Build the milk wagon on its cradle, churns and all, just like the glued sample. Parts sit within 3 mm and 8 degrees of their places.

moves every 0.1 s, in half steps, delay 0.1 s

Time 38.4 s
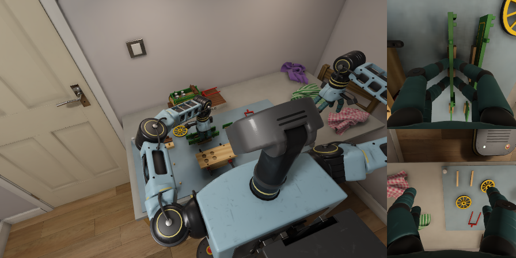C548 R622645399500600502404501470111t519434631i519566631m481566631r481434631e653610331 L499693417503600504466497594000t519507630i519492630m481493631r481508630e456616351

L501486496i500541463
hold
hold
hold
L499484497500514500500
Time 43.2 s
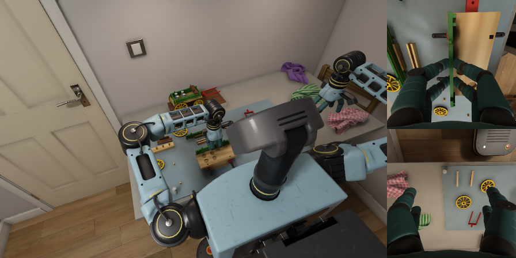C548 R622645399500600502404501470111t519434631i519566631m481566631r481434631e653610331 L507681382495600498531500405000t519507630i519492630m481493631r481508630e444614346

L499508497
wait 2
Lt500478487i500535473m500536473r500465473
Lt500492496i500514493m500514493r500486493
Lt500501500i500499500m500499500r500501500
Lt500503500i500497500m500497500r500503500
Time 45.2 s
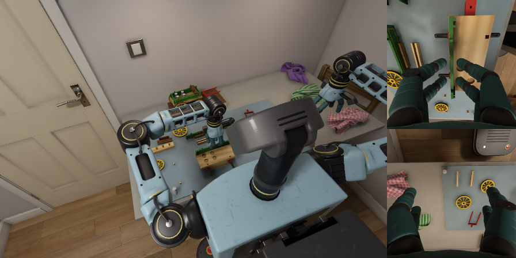C548 R622645399500600502404501470111t519434631i519566631m481566631r481434631e653609331 L508675382495600499531501405015t519516631i519484631m481484631r481515631e445612345

hold
hold
L491500514t500502500i500498500m500498500r500503500
L482504534500498500500
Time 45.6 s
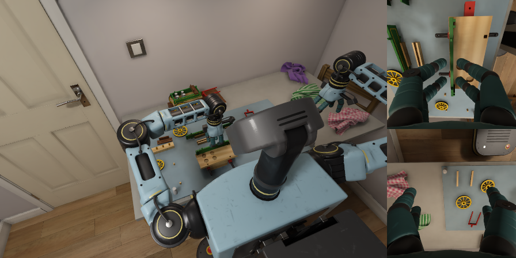C548 R622645399500600502404501470111t519434631i519566631m481566631r481434631e653610331 L507675383494600499531501405016t519516631i519484631m481484631r481516631e445612345

L468506567i500498500
L457510593498498499500
L450516616498498499500
L445526623499498497500
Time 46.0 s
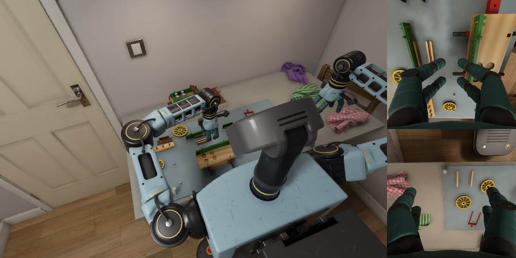C548 R622645399500600502404501470111t519434631i519566631m481566631r481434631e653610331 L501676397495600497533498405019t519518631i519482631m481482631r481518631e449615348

L449536618501498498500
L458544604501498498500
L468552574
L478556545
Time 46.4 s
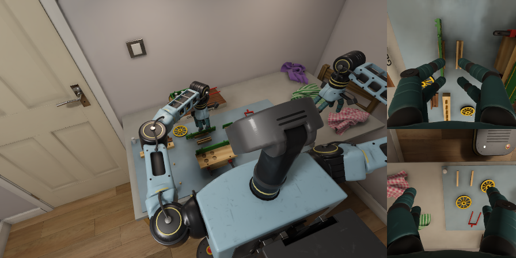C548 R622645400500600502404501470111t519434631i519566631m481566631r481434631e653609331 L494682415497600495534496406019t519518631i519482631m481482631r481518631e457620352

L488550521
L496540507
L500524500
hold
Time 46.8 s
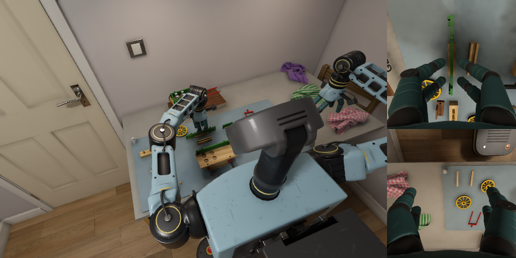C548 R622645399500600502404501470111t519434631i519566631m481566631r481434631e653609331 L493691419496600496534497406019t519518631i519482631m481482631r481518631e463627354

L499502497
hold
hold
L499514497
L501526498
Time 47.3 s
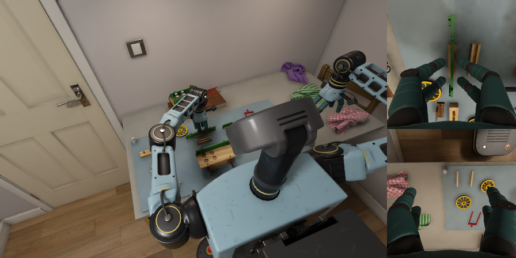C548 R622645399500600502404501470111t519434631i519566631m481566631r481434631e653609331 L493692419496600496534498406019t519518631i519482631m481482631r481518631e463627354

L501532498
L499528497501498498500
L499518496
hold
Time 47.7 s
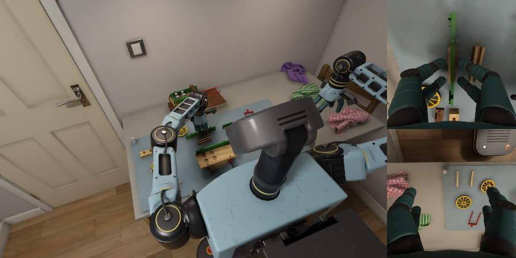C548 R622645399500600502404501470111t519434631i519566631m481566631r481434631e653609331 L493697419497600496534497406019t519518631i519482631m481482631r481518631e463630354

hold
hold
Lt500495500i500505500m500505500r500496500
L499498496
Lt500495500i500505500m500505500r500496500
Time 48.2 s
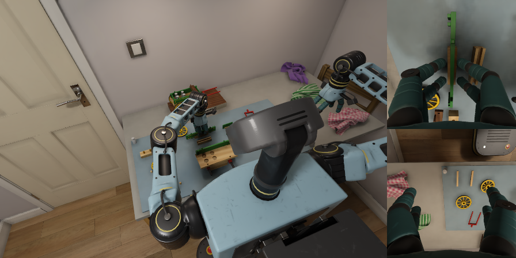C548 R622645399500600502404501470111t519434631i519566631m481566631r481434631e653609331 L493698419497600496535497406013t519514631i519485631m481485631r481516631e463630354

Lt500494500i500505500m500505500r500496500
Lt500495500i500505500m500505500r500496500
Lt500494500i500505500m500505500r500496500
Lt500499500i500502500m500506500r500496501
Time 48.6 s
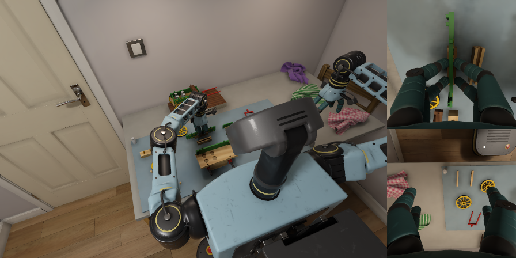C548 R622645399500600502404501470111t519434631i519566631m481566631r481434631e653609331 L493698419497600496535497406003t519509632i519490631m481490632r481511631e463630354

L499496497i500500499m500500499r500496500
L499488497i500499500m500500499r500495500
L499478497t500485493i500519491m500521490r500482491
L499468497t500474484i500536476m500538474r500468477
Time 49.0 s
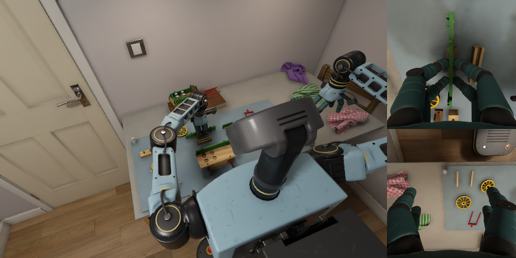C548 R622645399500600502404501470111t519434631i519566631m481566631r481434631e653609331 L493696419497600496535497406001t519508631i519490631m481490631r481508631e463629354

L497464497t500467476i500545460m500546458r500459462
L498472495m500545459r500459462
Lt500469478
hold
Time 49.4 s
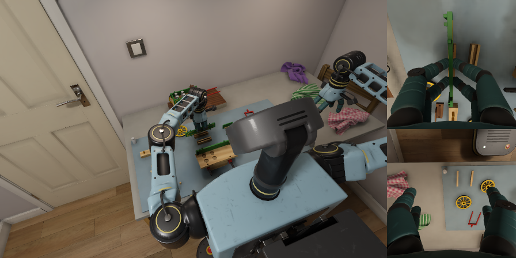C548 R622645399500600502404501470111t519434631i519566631m481566631r481434631e653609331 L493691419497600496535497406000t519506630i519491631m481492631r481507630e462627354

L499498497
hold
L499496497
L501478496
L502454494
L503422486
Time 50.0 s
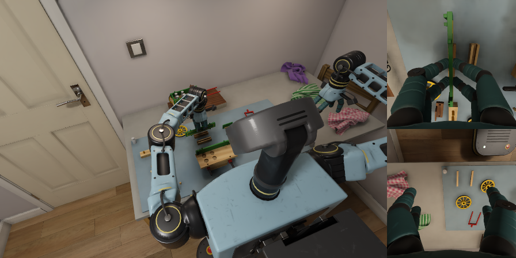C548 R622645399500600502404501470111t519434631i519566631m481566631r481434631e653609331 L493689419497600496535497406000t519506630i519491631m481492631r481507630e462625353

L504402476502502501500
L511404457e469440485
L518420443501502503500
L524442424
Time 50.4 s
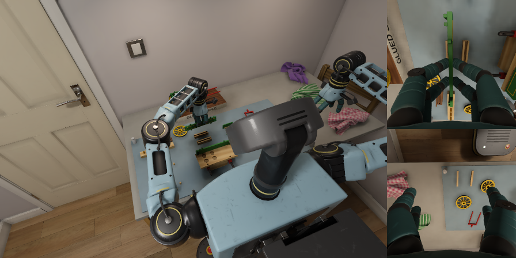C548 R622645399500600502404501470111t519434631i519566631m481566631r481434631e653609331 L494674414496600497534499406000t519506630i519491631m481492631r481507630e457615351

L530460407502500501500
L540478383
L550490361502502501500
L555500346
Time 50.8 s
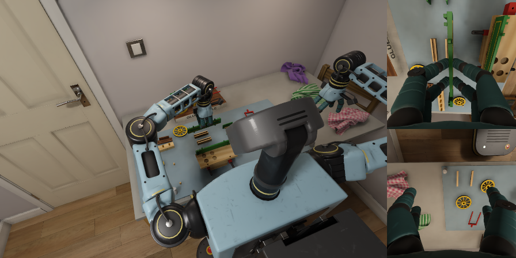C548 R622645399500600502404501470111t519434631i519566631m481566631r481434631e653609331 L499668401495600499533501406000t519506630i519491631m481492631r481507630e449611347

L552508342500502500500t499470479
L546522359e480488485
L538534384
L525544420498500499500
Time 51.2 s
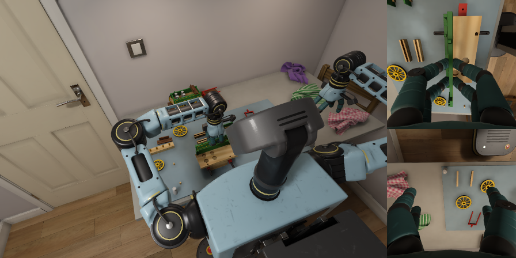C548 R622645399500600502404501470111t519434631i519566631m481566631r481434631e653609331 L509670373495600502532503405000t518506630i519491631m481492631r481507630e442607342

L514548452
L508542477
L503534491
hold
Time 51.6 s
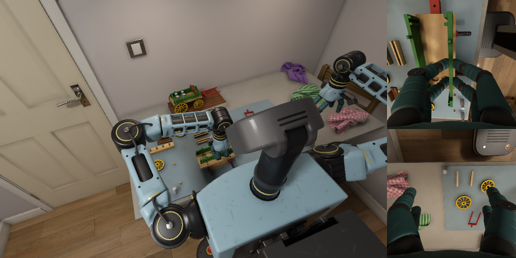C548 R622645399500600502404501470111t519434631i519566631m481566631r481434631e653609331 L512677365495600501532503405000t518506630i519491631m481492631r481507630e442609343

L499510496
hold
L499500497
hold
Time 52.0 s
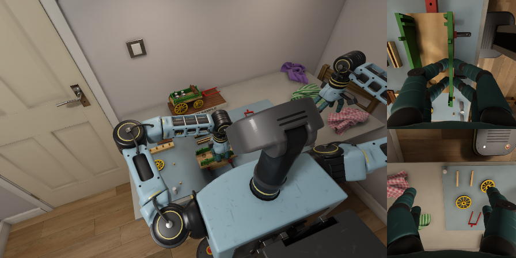C548 R622645399500600502404501470111t519434631i519566631m481566631r481434631e653609331 L512679365495600501532502405000t518506630i519491631m481492631r481507630e443610344

hold
L500500500
L502502501501502503500
L502506501
L500508500t500471480i500544460r500459462
hold
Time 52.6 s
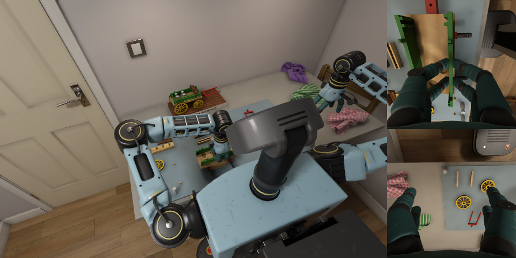C548 R622645399500600502404501470111t519434631i519566631m481566631r481434631e653609331 L513680366494600501531503405000t518506630i519491631m481492631r481507630e443610344

hold
hold
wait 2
L498502499
hold
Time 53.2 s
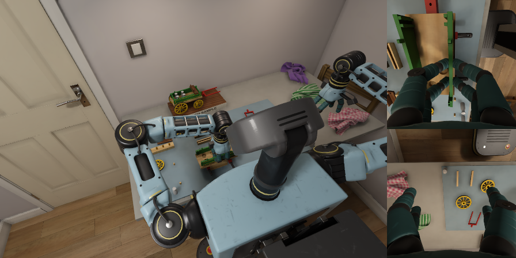C548 R622645399500600502404501470111t519434631i519566631m481566631r481434631e653609331 L513681366494600501532503405000t519506630i519492631m481492631r481507630e444611344

hold
hold
L499504497
L499508497
hold
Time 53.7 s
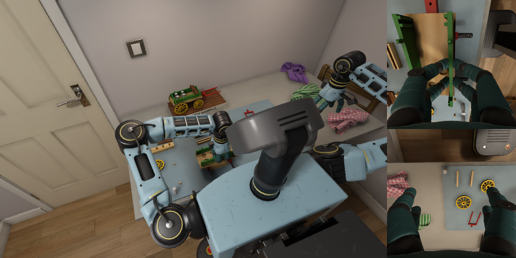C548 R622645399500600502404501470111t519434631i519566631m481566631r481434631e653609331 L513682366494600501532503405000t519506630i519492631m481492631r481507630e444611345

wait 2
Lt500477487i500537472m500537472r500466473
Lt500492496i500514493m500515493r500487493
Lt500501500i500499500m500499500r500501500
Lt500503500i500497500m500497500r500503500
Lt500504500i500495500m500495500r500504500
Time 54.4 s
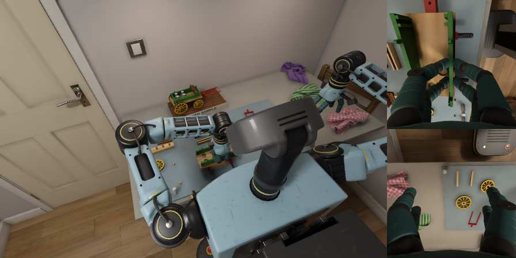C548 R622645399500600502404501470111t519434631i519566631m481566631r481434631e653609331 L513682366494600501531503405003t519508631i519490631m481490632r481509631e444611345

Lt500507500i500494500m500494500r500506500
Li500496500
Lt500503500i500498500
Lm500499499
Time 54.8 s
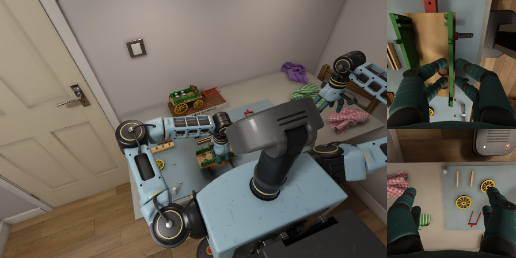C548 R622645399500600502404501470111t519434631i519566631m481566631r481434631e653609331 L513682366494600501531503405015t519515631i519484631m481485632r481515631e444611345

hold
L499496497
L501484498
L500472500
L498462499
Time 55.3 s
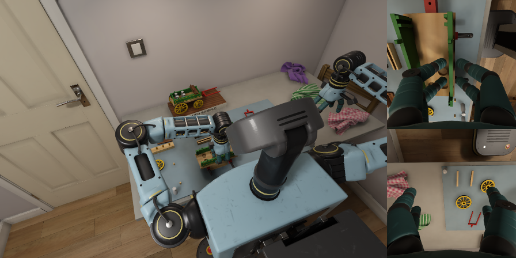C548 R622645399500600502404501470111t519434631i519566631m481566631r481434631e653609331 L513681366494600501531503405015t519515631i519484631m481484631r481516631e444610344

L499460497
L499470497
hold
hold
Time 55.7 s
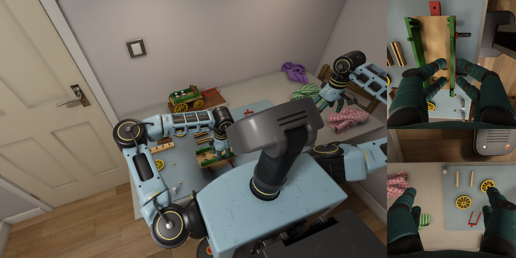C548 R622645399500600502404501470111t519434631i519566631m481566631r481434631e653609331 L513675366494600501531503405015t519515631i519484631m481484631r481516631e443608344

hold
hold
R482504502500498500500t500512500i500488500m500488500r500512500 L495484496
R461514508500494500500 L485468495
R433526517500482500500t500511499i500489499m500489499r500511499 L458460492
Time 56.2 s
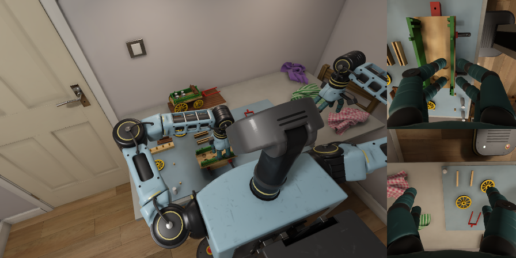C548 R621646400500600502405501470102t519441632i519560632m481560632r481440632e653610333 L512673366494600501531503405015t519515631i519484631m481484631r481516631e443607343

R407536525500468500500t500510499i500490499m500490499r500510499 L428462488
R384544530500448500500t500512500i500489500m500489500r500511500 L394470483498500499500e417496433
R368552533502432501500t500513500i500488500m500488500r500512500 L369478476e405506414
R363556535502422501500t500513500i500488500m500488500r500512500e442630637 L352484475496498499500e400516398
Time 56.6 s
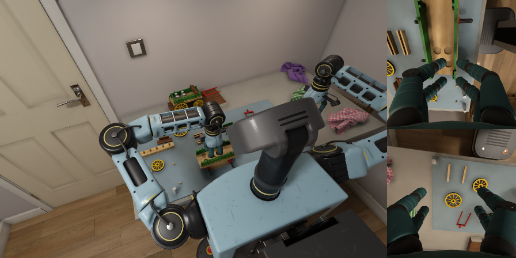C548 R605652404500600502414501449075t519456631i519547631m481547631r481453631e651623351 L499667364495600501531503405015t519515631i519484631m481484631r481516631e429607332

R362558537501420503500t500512500i500488500m500488500r500512500e425610626 L346488474496498501500e407524390
R362558539501420503500t500512500i500488500m500488500r500512500e415574610 L343490476494500500500e420528383
R364558540502418501500t500512500i500488500m500488500r500512500e414536595 L343490476
R364558540502418501500t500512500i500488500m500488500r500512500e413508586 L343492478496500501500
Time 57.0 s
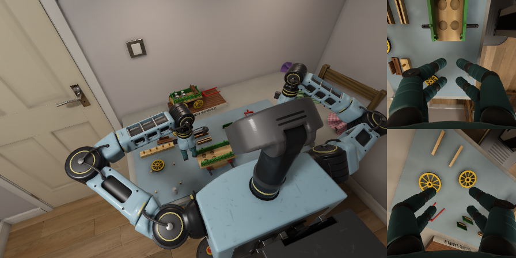C548 R581663411498600501447500415045t519471631i519533631m481533631r481467631e637638371 L473665360496600499532500405015t519515631i519484631m481484631r481516631e414611312

R364558540502418501500t500507500i500488500m500488500r500512500e408506578 L343492478496500501500
R364558538504420501500t500505500i500493500m500493500r500507500 L348494480
R367556535504420501500t500503500i500494500m500494500r500506500 L359494481496500501500
R373558530504428501500t500503499i500495498m500495498r500505498 L388496482
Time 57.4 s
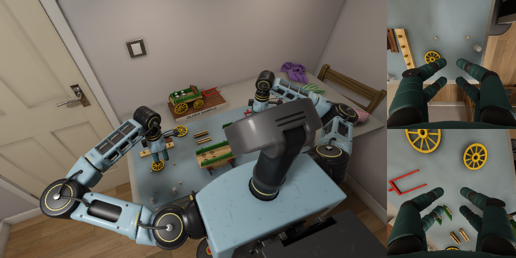C548 R558673418499600500494500400023t519481631i519521631m481521631r481479631e620641384 L446664357497600497532498405015t519515631i519484631m481484631r481516631e408617294

R381560527503438503500t500512496i500482493m500482493r500518493 L418498487
R406560521503458503500t500505499i500493498m500493498r500507498 L455498491
R435556516503478503500t500509497i500486495m500486495r500514495
R467546510t500494502i500508503m500508503r500492503
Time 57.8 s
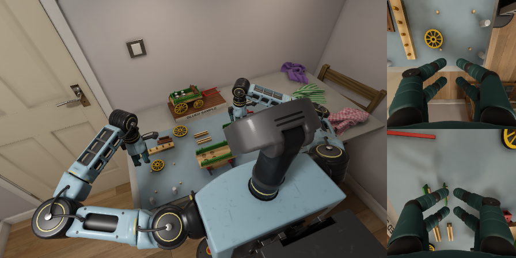C548 R538683422498600500528500404004t519489629i519509628m481509628r481491628e604645389 L433663355497600496532497405015t519515631i519484631m481484631r481516631e408619289

R489536507502498501500i500509504m500509504r500491504
R501524503i500510504
Rt500497501 L501500498
hold
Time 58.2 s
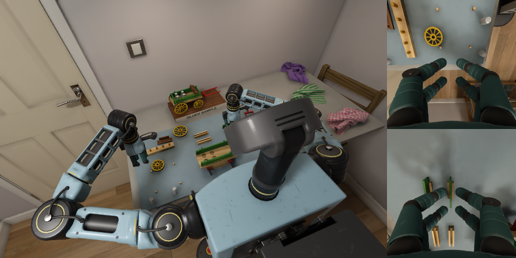C548 R536689423498600500530500405016t519484631i519516631m481516631r481484631e602646389 L433663355497600496532497405015t519515631i519484631m481484631r481516631e408619289

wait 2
L503498499
hold
R503498499 L504498499
L504496499
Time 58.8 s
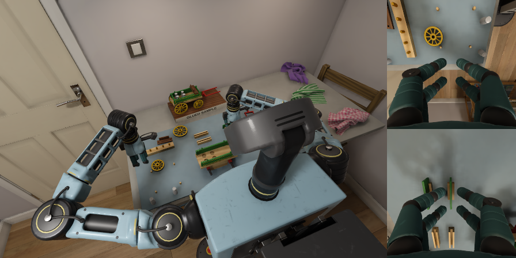C548 R536690423498600500530501405017t519483631i519517631m481517631r481483631e603646389 L433663355497600496532497405015t519515631i519484631m481484631r481516631e408619289

hold
R503498499 L504498499
hold
hold
